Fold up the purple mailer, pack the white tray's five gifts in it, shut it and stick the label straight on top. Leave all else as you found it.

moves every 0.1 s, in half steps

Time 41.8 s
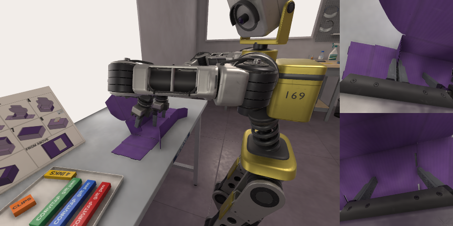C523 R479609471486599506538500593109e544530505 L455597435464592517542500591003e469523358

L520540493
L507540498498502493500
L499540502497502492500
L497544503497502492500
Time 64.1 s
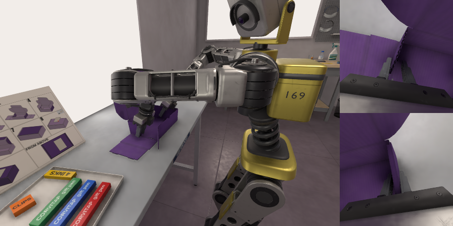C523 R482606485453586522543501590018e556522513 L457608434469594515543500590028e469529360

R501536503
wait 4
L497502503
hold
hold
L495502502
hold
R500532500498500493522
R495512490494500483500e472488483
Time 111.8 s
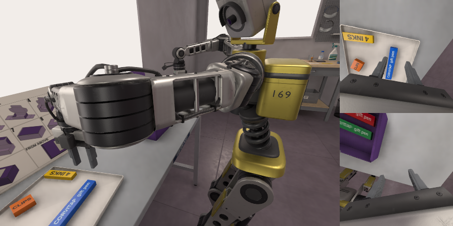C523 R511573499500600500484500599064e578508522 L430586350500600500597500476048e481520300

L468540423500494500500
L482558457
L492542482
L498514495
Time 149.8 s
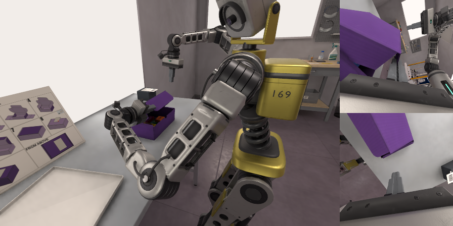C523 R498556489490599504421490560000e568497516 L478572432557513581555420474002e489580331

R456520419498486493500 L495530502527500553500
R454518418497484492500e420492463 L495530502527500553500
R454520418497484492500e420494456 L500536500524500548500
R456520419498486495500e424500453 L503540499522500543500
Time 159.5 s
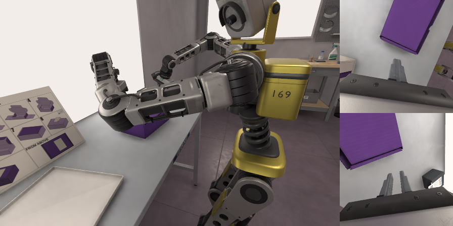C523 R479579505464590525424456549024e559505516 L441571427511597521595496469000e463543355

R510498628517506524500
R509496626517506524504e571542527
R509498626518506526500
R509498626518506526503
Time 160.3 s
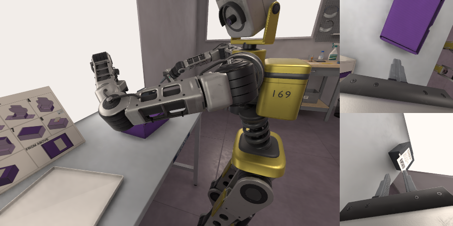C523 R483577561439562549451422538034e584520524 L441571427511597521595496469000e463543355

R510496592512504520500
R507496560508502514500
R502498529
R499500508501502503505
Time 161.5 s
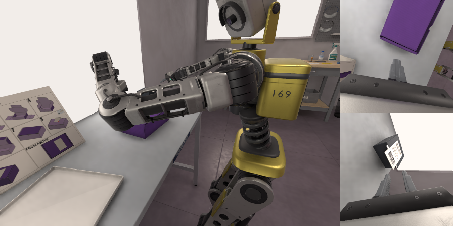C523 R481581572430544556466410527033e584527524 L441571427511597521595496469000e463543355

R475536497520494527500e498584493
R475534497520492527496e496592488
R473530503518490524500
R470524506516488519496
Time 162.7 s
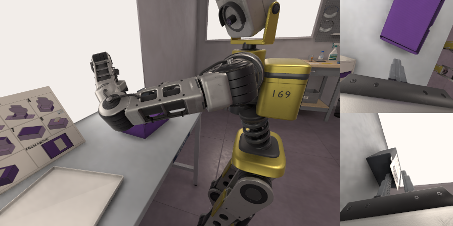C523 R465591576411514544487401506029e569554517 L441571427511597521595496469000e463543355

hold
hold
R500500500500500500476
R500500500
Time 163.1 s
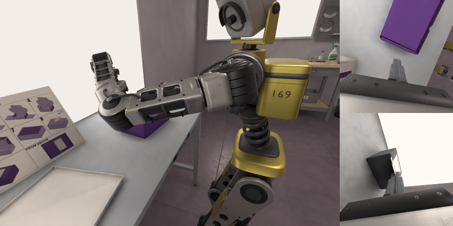C523 R464591576411514544488401506000e569554517 L441571427511597521595496469000e463543355

hold
hold
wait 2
R510480497
R520458493
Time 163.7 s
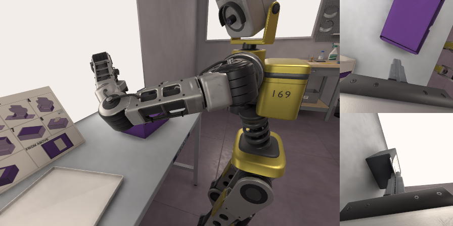C523 R465589576411514544488401506000e571554518 L441571427511597521595496469000e463543355

R521448491
R513444490500500500500
R506444485
R507452466
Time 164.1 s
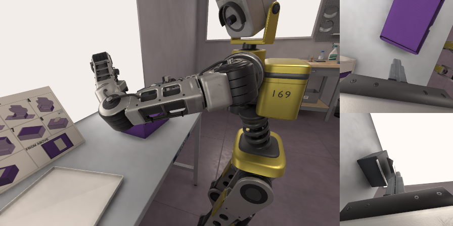C523 R468578574411514544488401506000e580550520 L441571427511597521595496469000e463543355

R509464448
R510482424500502500500
R506494406500504500500
R506500395
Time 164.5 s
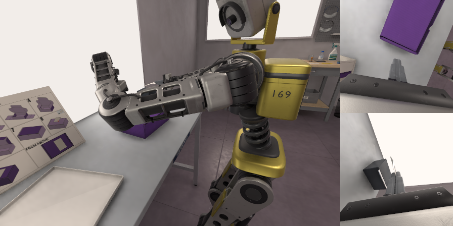C523 R470573558412514546488401506000e585540523 L441571427511597521595496469000e463543355

R505500393500502500500
R503500392500504500500
R503500392
R503500392499502502500
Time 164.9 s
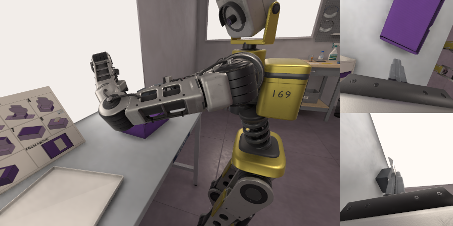C523 R471573537413514548487401506000e585541523 L441571427511597521595496469000e463543355

R502500394499502502500e469512497
R502498394500504500500
R503498392
R505500393500502500500
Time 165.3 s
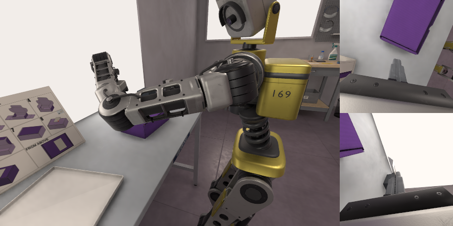C523 R472573511414514550487401507000e577545522 L441571427511597521595496469000e463543355

R504498394499502502500
R504498394499504502500e429534473
R505500393500504500500
R502500394
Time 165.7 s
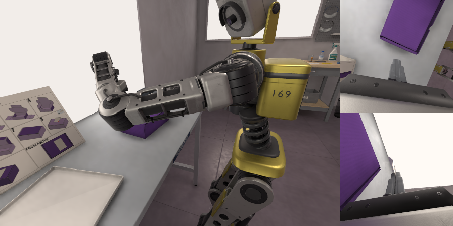C523 R474572487415514551488401507000e563553516 L441571427511597521595496469000e463543355

R499502397500502500500
R488508403e421536439
R476514413500502500500
R473514432
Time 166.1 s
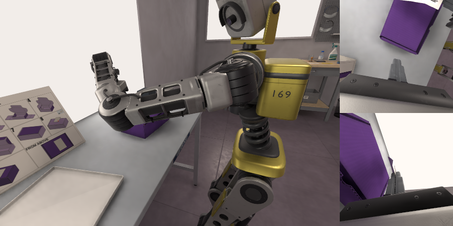C523 R471574466416514553488401507000e547561503 L441571427511597521595496469000e463543355

R476514452
R484508475
R495504492500500500500
hold
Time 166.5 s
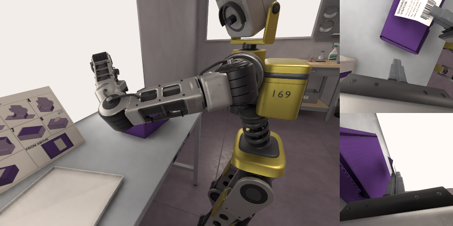C523 R468576459416514553488401508000e542564497 L441571427511597521595496469000e463543355

hold
R500520500 L504504517499500504500
R500538500 L508510535497500507500
R504540500500502500500 L515516561497500514500
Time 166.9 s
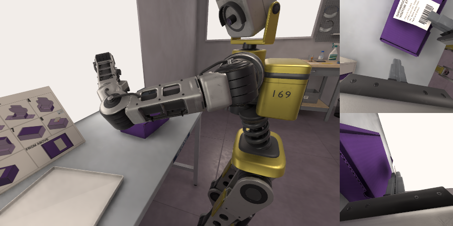C523 R468580459416514553488401508000e543566496 L442572431509598520595498469000e463543358

R506534496 L518520582497500518500
R508530495 L520522591497500520500
R508528497e503506497 L520522591494500521500
R505518498 L521522590494500521500
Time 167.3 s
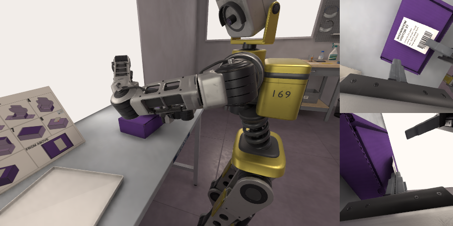C523 R470587459417514554488401508000e544569494 L446576450495598517594510469000e467542374

L521524585497500518500
L518532569499500513500
L515538551499500508500
L514544535
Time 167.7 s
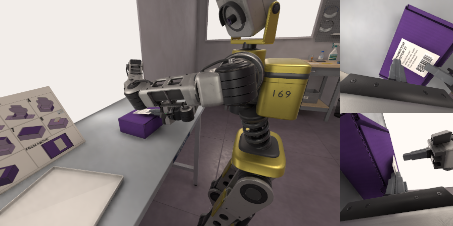C523 R470588458417514554488401508000e544569494 L450583465485598515593519468000e473542388

L513546527
L507540516
R500500500500500500514 L502532507
R500500500500500500507 L500518500
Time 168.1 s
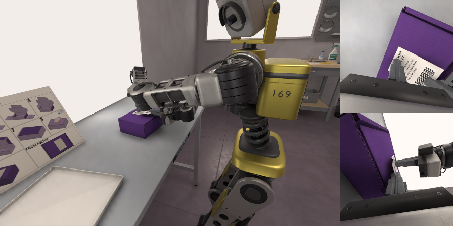C523 R470588458417514554488401508008e544569494 L451591469484598515593520468000e476545391

hold
hold
R501500498
R514498492500498500500
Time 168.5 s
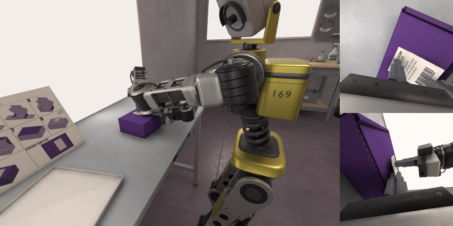C523 R470588458417514554488401508004e544569494 L451591469484598515593520468000e476545391

R528496483500494500500
R535494481500494500500
R532494484500496500500
R519498490e511510500
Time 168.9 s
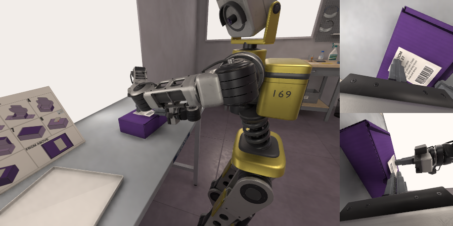C523 R477586454415514551488401507004e546570495 L452591469484598515593520468000e476545391

R505500498500498500500e509508499
hold
R497500501
hold
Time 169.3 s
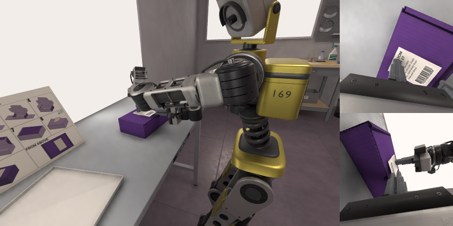C523 R478586454414514550488401507004e547571495 L452591469484598515593520468000e476545391

hold
R506498513500492496505 L506498496
R514494529497482490510 L512486492499498497500
R524488548497470486500 L521486489494500489500
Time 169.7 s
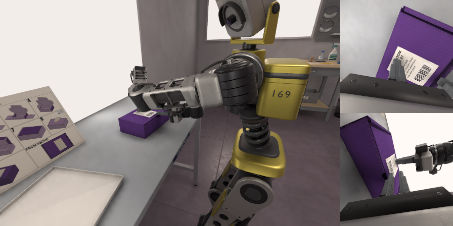C523 R479586457412517544484402507014e551568501 L453590468485598514593519468000e475545390

R532484562496460481505 L527492485490500481500
R530480572494458476500 L532500483488500476500
R525478574494462472504e625380576 L531506482488502476500
R521474574494472466500e608384548 L521516489491502486500
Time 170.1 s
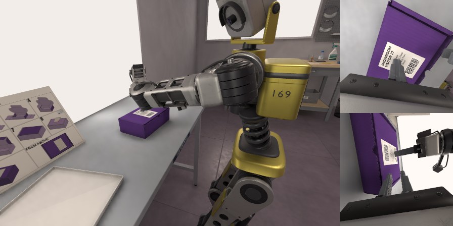C523 R485581472408534517466406503023e575546521 L459589465500600506594502467000e476544392

R517472573494484461500e586400527 L509526493
R513470565492492460500 L503520497
R513472561494498461500 L501514498
R512472558494500459505 L501510496
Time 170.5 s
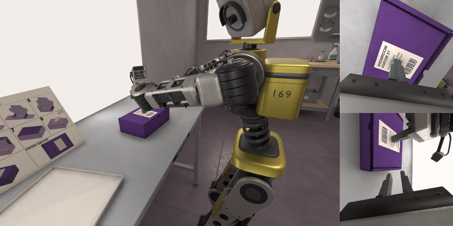C523 R488575487420560508441420504023e589528524 L460591464502600505594500467000e477545392

R510472562495500457500 L506498496
R510470562495500457500 L509486493
R510472551495498464500 L528484483e485504477
R507478537496498471500 L548494471e483518461
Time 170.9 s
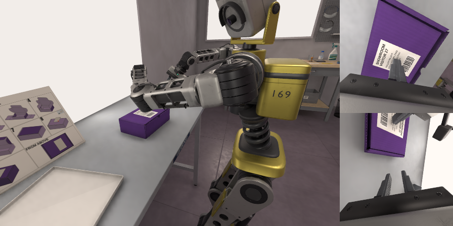C523 R491568500441580505420441506028e590521524 L463589462502600504594499467000e475546390

R503490520498500482500 L539516477
R502498507498500493505 L517528489
L505522498
R500502500500500500497 L502516501
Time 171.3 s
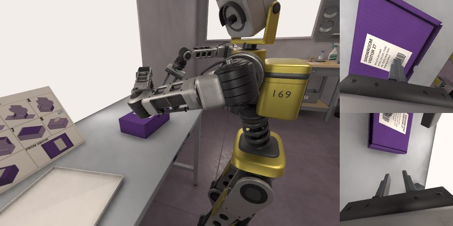C523 R491566502447585504415447506033e588519524 L468591459502600505594500467000e474549386

hold
hold
hold
R499500502
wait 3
L501500496
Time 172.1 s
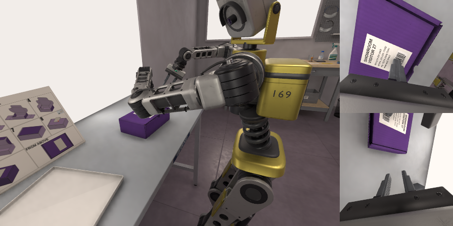C523 R491567502447585504415447506030e588519524 L468592459501600504594500467000e474549386

L501480492501500498514
L492450482501498498507
L483426468503494499513e472460472
L465428441503486497500e458450441
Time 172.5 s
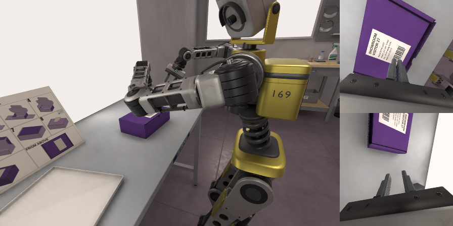C523 R491567502447585504415447506030e588519524 L467582455502600505595499469012e471545382

L450440419504480495530e454448414
L442446405502476494500e461452401
L440446400503474493520e471456399
L440448400505474493500e481466400
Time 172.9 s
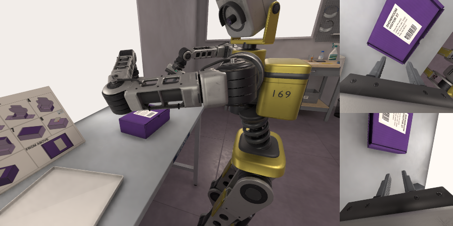C523 R491567502447585504415447506030e588519524 L455570435505599509599496485062e462535362

L442450405504476495508e490470408
L455460427501480496500e497478435
L469474452501486496500e500488461
L485488477e500494483
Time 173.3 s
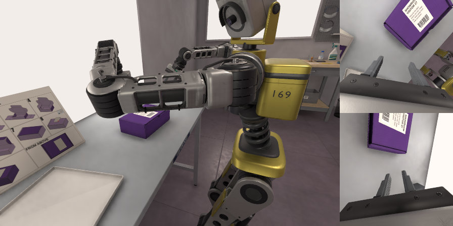C523 R491566502447585504415447506030e588519524 L446561420506599512600494499070e461530347

L495498492e500498494
Le499498502
hold
hold
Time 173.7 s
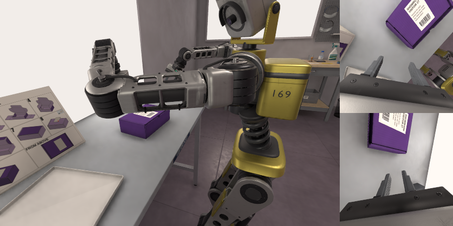C523 R491567502447585504415447506030e588519524 L445561418507599512600493501070e461530346

hold
hold
hold
hold
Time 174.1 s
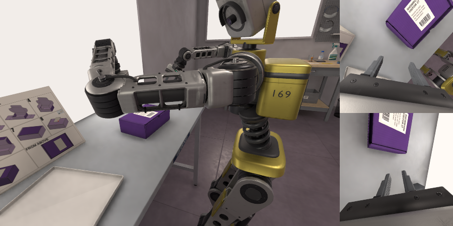C523 R491567502447585504415447506030e588519524 L445561418507599512600493501070e461530346

hold
hold
hold
hold
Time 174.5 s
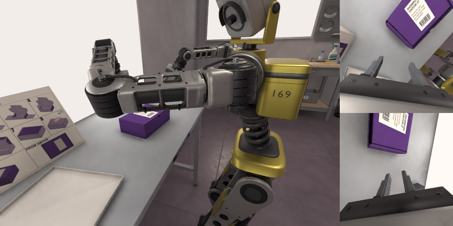C523 R491567502447585504415447506030e588519524 L445561418507599512600493501070e461530346

done
